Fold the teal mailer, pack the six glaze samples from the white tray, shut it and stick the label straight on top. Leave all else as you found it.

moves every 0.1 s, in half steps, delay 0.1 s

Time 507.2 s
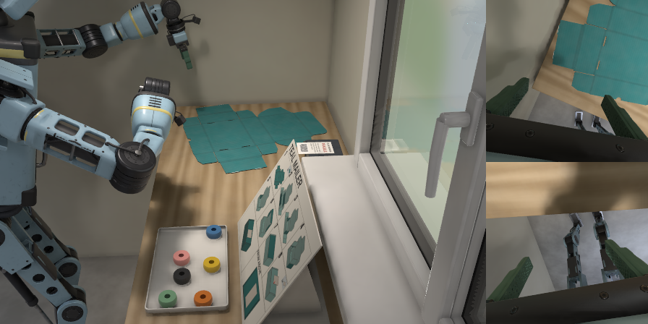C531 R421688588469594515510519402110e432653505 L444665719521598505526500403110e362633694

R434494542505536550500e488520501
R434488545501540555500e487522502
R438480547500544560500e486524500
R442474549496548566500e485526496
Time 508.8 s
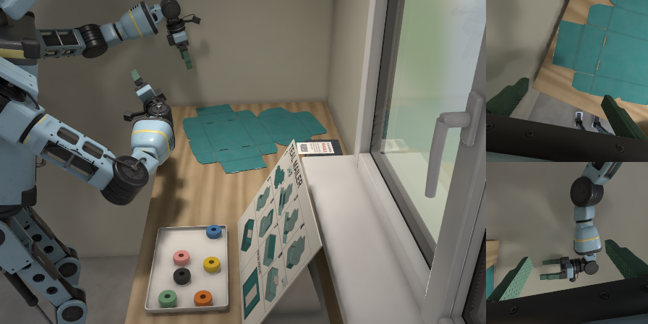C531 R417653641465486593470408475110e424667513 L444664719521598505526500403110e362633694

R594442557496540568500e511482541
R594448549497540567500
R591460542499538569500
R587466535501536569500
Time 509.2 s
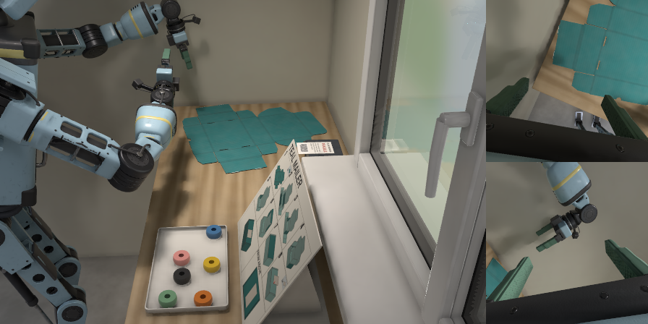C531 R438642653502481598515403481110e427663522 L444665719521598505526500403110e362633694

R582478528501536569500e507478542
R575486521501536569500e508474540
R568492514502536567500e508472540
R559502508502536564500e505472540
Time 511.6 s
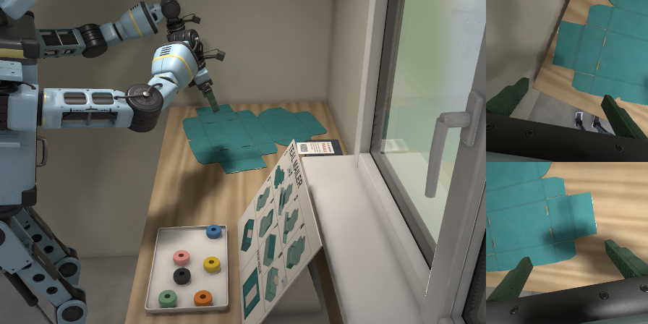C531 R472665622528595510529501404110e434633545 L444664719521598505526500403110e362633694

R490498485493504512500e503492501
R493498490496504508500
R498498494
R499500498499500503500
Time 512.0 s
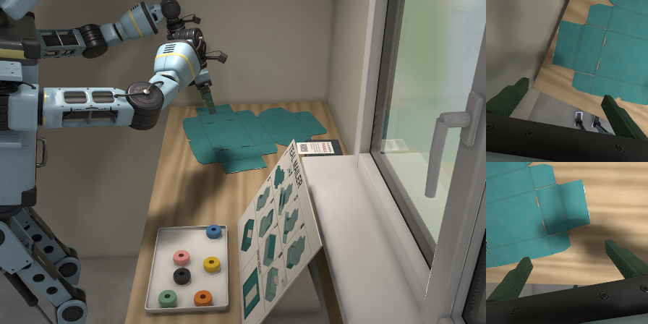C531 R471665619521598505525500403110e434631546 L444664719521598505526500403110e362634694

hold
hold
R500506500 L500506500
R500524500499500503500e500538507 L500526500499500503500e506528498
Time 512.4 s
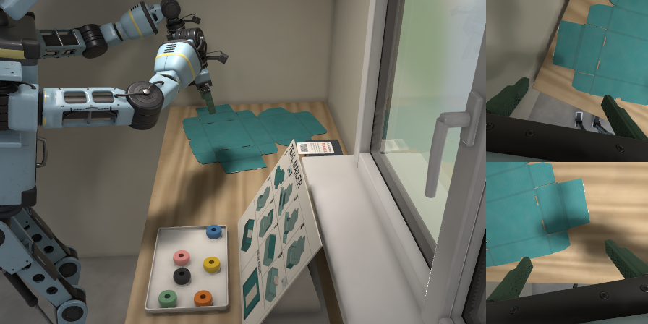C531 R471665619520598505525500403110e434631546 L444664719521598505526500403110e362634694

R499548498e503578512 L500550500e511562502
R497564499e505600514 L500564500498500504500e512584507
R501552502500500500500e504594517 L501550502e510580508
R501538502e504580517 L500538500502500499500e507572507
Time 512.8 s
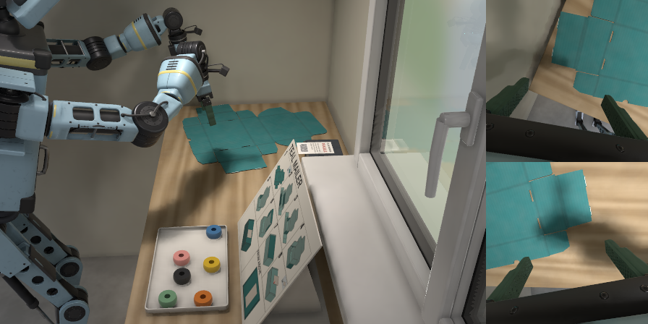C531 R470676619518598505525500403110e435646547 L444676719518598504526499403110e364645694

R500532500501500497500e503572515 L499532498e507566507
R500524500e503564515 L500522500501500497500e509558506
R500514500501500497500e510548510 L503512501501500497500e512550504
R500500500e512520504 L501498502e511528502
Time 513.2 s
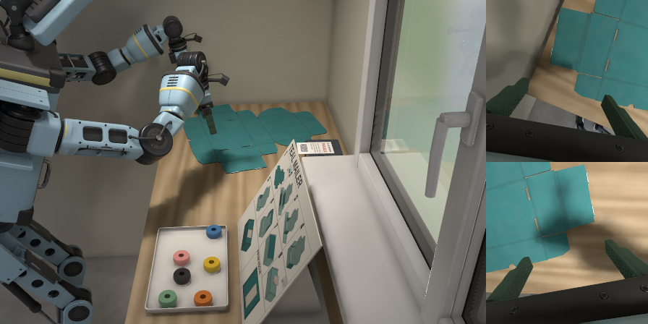C531 R470683618519598505526500403110e435662551 L444683719520598505526500403110e365660695

R502494499 L500492500502500499500e506508498
hold
L500506500
hold
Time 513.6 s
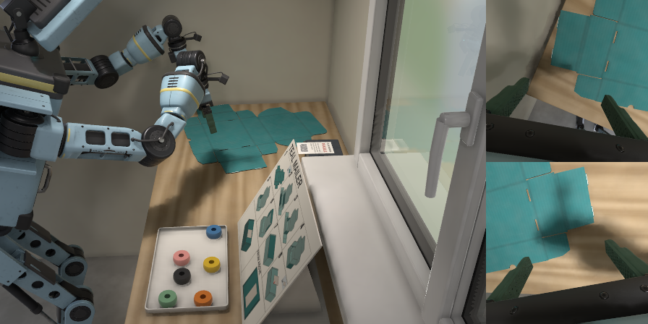C531 R470682618520598505526500403110e437664551 L444681719521598506526500403110e367663695

R500508500500500500460 L500510500500500500460
R500540500499500498460e505508482 L500542500500500500460
R500570500499502498460e510510469 L501572502498500501460
R502556499500502500460e507508476 L501558502498502501460
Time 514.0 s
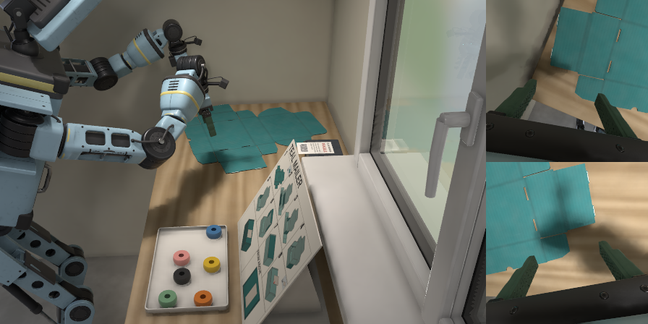C531 R470688618520598505525499403086e437665550 L444687719520598506526500403081e366665695

R500520500501500502460 L503522501500502500460
R497500499500500500460 L500500500502500499460
R499500498500500500460 L499500498500500500460
R500500500500500500465 L500500500500500500469
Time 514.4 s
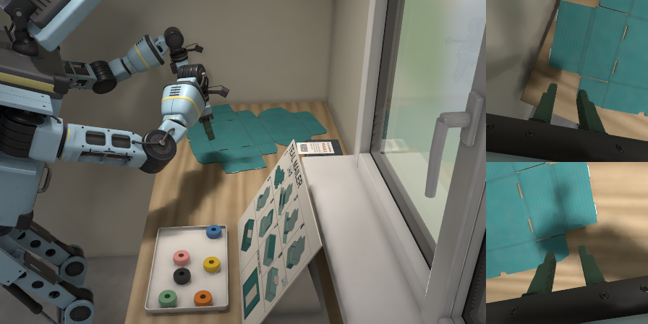C531 R470692618520598505525499403028e438666547 L444692719520598506525500403024e365668694

hold
L500500500
hold
hold
R502536492 L499536491
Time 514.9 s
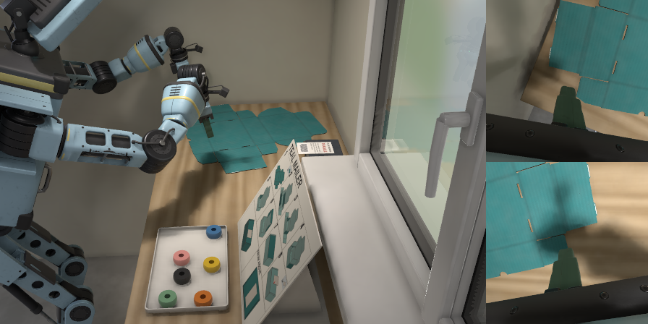C531 R470692618520598505525499403000e438666547 L444692719520598505525500403000e365668694

R503572483500498500500 L500572483
R504590481 L500590478498498501500
R504582485 L501582480
R502574492 L499576484
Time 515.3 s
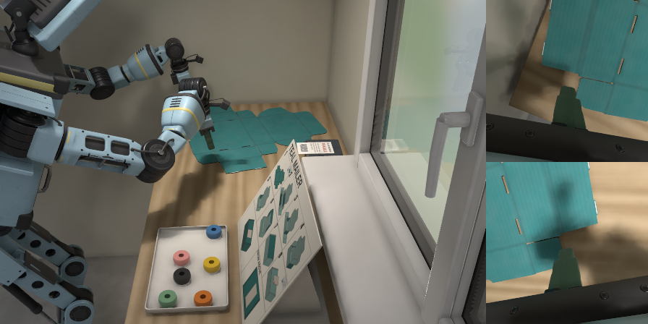C531 R471704616520598505525499403000e436672543 L444704717520598505526500403000e363674692

R498562501 L499564488
R497542507 L502542492
R495524511 L503524491
R496510515 L504510485
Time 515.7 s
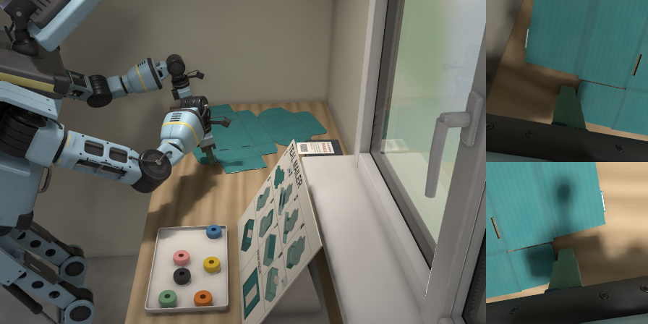C531 R471718615520598505526499403000e434678541 L444718714520598505526500403000e361680690

R495506521 L507508478
R495502521 L506504481
R496496515 L505498487
R496484512 L505486489
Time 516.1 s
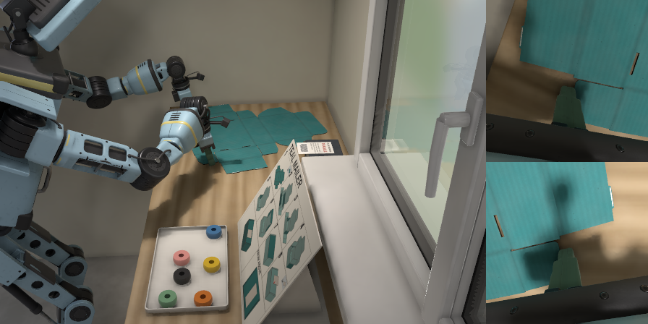C531 R470718617520598503525498403000e433677544 L444718712520598507526501404000e361681689

R495470513e508486502 L505474487
R491462516 L506466481
R493468515 L505472482
R497502499 L502504499
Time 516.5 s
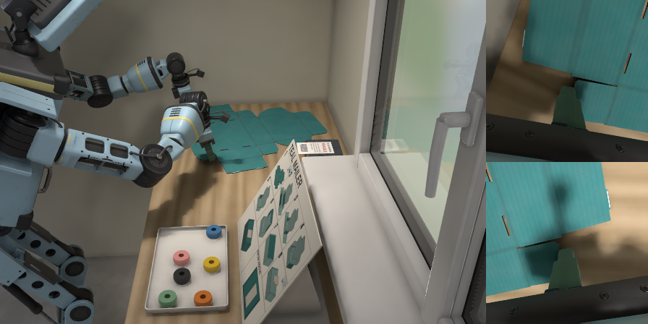C531 R470713618521598503525498403000e434675545 L445714711520598507527501404000e362680689

R503536483 L497538517
R504542485 L496542515
R502524499 L499520503
R496510512 L504508488
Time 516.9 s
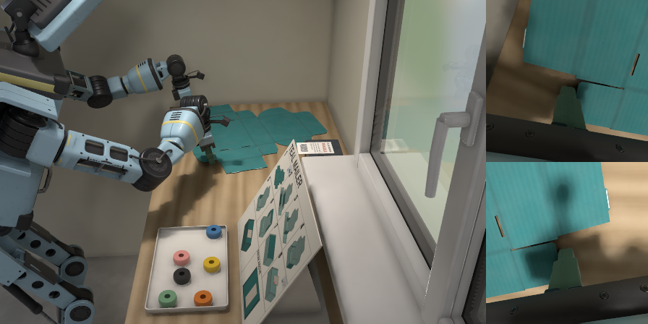C531 R471717616520598505525499403000e434677542 L444718713520598505526500403000e361681689

R494500519 L504502478
R491484523 L506486477
R486468522503498501500 L504468473
R473468511 L488470462
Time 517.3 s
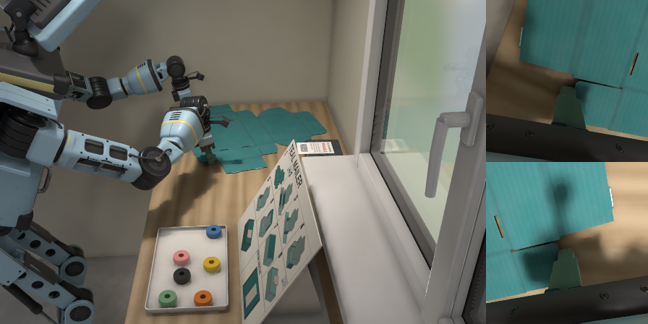C531 R470717618520598503525498403000e433677544 L444717711519598507527501404000e361681689

R459482494 L468488449497500499500
R451494471503496501500 L454502432497498499500
R450496455503494501500 L447504420496498501500
R452500443504494502500e499526435 L449506411494498502500e456536492
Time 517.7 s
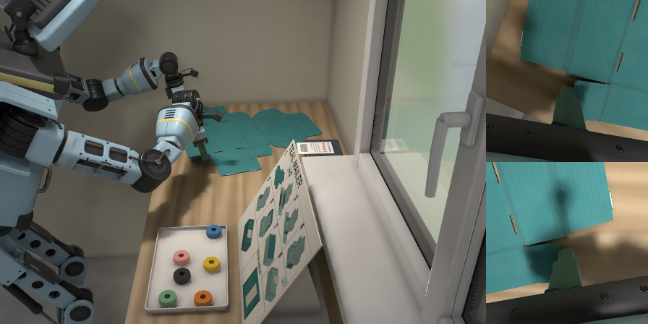C531 R464712614521598504526498404000e434679540 L438712704520598508528502404000e355685689

R457502440502494503500e506512428 L456504407494496499500e457518505
R464504437502494503500e516496421 L459506404496496501500e462502519
R468504435502494503500e520482416 L459508402494496502500e470490523
R473504432502494503500e520472412 L463506399494496502500e481484522
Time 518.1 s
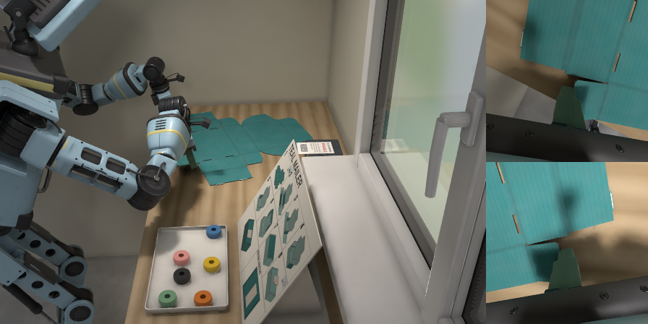C531 R456711600521598505530498405000e435681524 L427711688521597509532502405000e346688691

R476502429502492503500e511476413 L467504399496496501500e494480519
R480504429e498490419 L471506401e505484514
R484502434501494502500 L477504407496498501500e515484507
R488500443501494502500 L483502415494496502500e524484503
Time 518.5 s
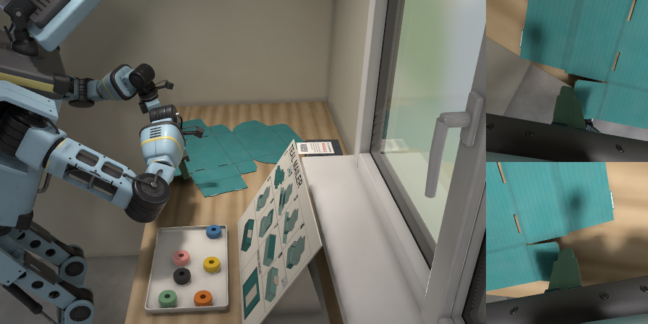C531 R452711583521598506534499406000e438676505 L420710670520597510535502406000e344684696

R493496454 L488502426e526482502
R495500475502496503500 L493504451496498501500e517490500
hold
hold
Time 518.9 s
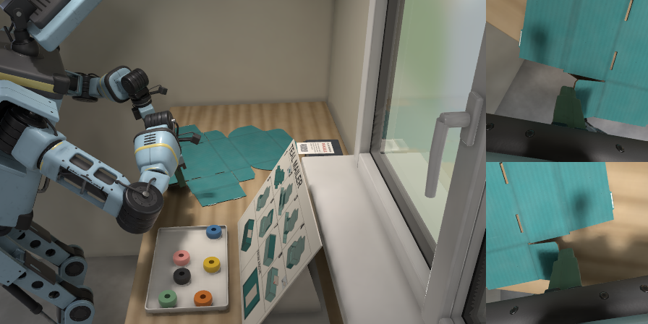C531 R451710573520598507537499407000e436674494 L417710657519598510538502407000e349680697

R495502506501500502500 L502506489
hold
hold
R493488524 L512490475e522484500
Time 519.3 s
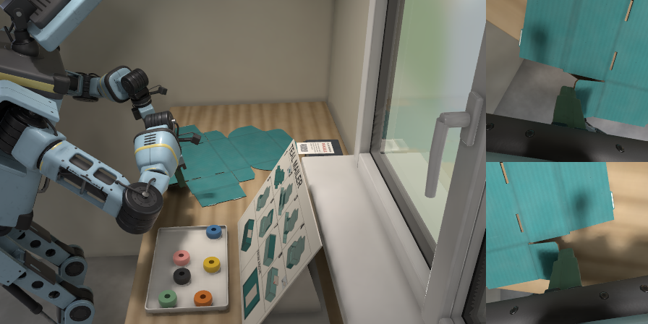C531 R451710572520598507537499407000e436674494 L417709657519598509538501408000e349680697

R487472548e520486547 L522474458e544464501
R479474568e530472562 L530478441e559462491
R475494573e527472564 L531496433497500499500e561472483
R473508570508500502500e513490551 L529508432492500496500e545492477
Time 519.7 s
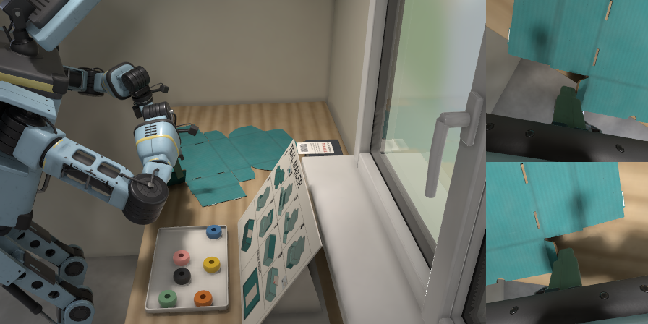C531 R448706580519598507537499407000e440671502 L420705649519598508537501407000e357674696

R471526564516500506500 L525526434485500493500
R478546549517500508500 L518544449481500494500
R487552533516500506500 L512552465483500492500
R494542516511500505500 L508544483489500495500
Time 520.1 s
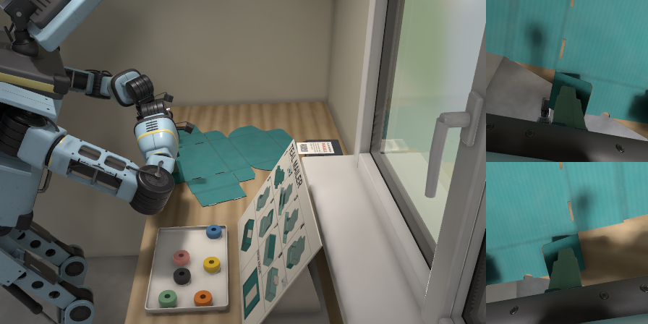C531 R443711594516597515537509407000e440673510 L426710636523597500537491408000e363676691

R498522501 L501522497
R509480482499500498500 L492478517503500501500
R517444462495500496500 L485444539507500503500
R528438438487500495500 L475440563513500505500
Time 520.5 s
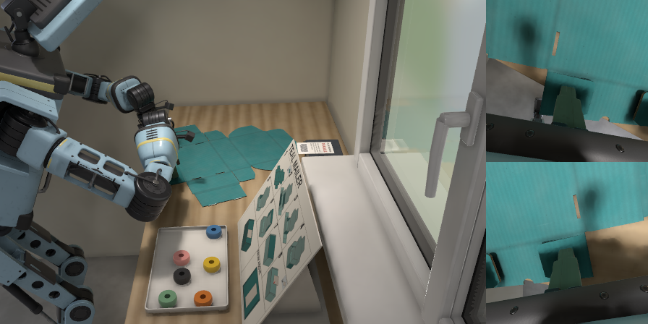C531 R442714594515597519537513408000e439676508 L426714635524597496537487408000e360678691

R536454422481500494500 L472456580517500508500
R557474434484500494500e511462459 L494476587515500507500e479462536
R577490457491500497500e507468471 L526492584508500504500
R592502486e507480493 L555502574504500502500
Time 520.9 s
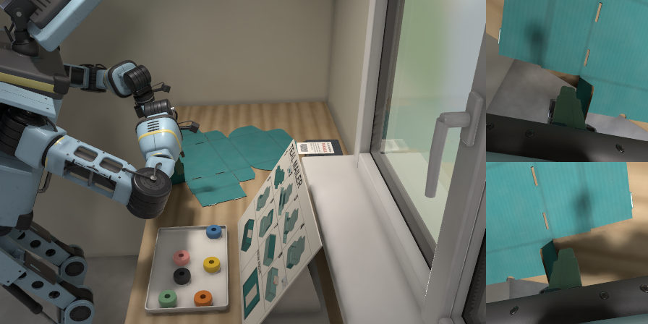C531 R451704580519598510537502407000e441667500 L422704651521598506538498407000e357670699

R597506507e509486516 L576506565
R599508517e510488529 L584508559
R600508519 L587506559
R600510519 L586508558
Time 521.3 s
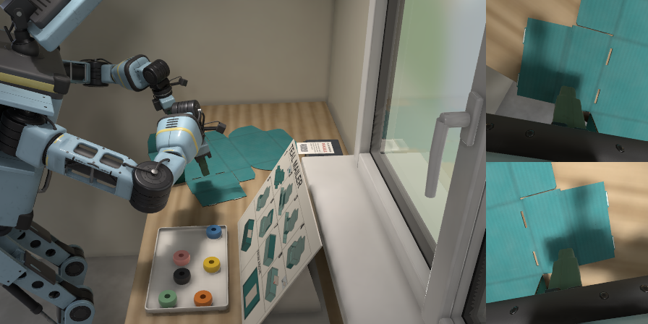C531 R471705580519598508537500407000e443664502 L437705666519598507538499407000e360666699

R600508519 L584506556
R600506519 L586506555
R591508520 L579508552
R558506514 L549506532
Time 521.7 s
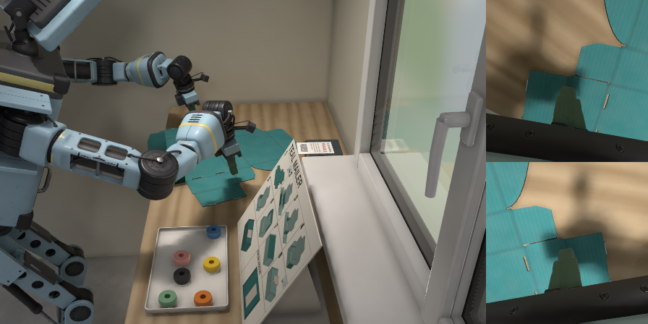C531 R493706583519598508537500407000e445661512 L455706678519598507538499407000e370663693

hold
L502498499
hold
hold
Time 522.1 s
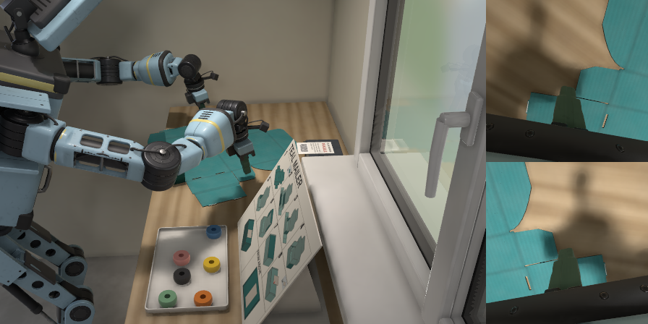C531 R500707585519598508537500407000e446660517 L461707682519598507538500407000e375661690

hold
L502502499
R501502502 L502502499
L502502499
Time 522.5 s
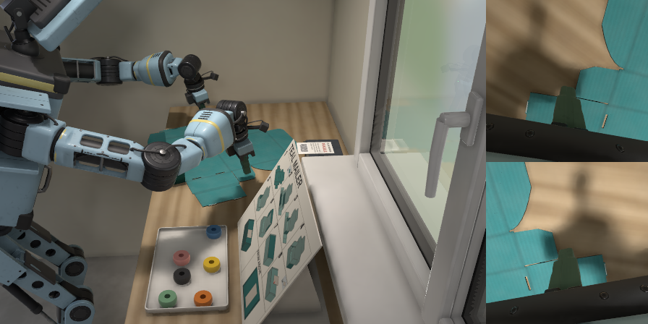C531 R500707585519598508537500407000e446660517 L461707682520598507538500407000e375661689

hold
hold
hold
R501520504 L501520502
R502540506 L503542501
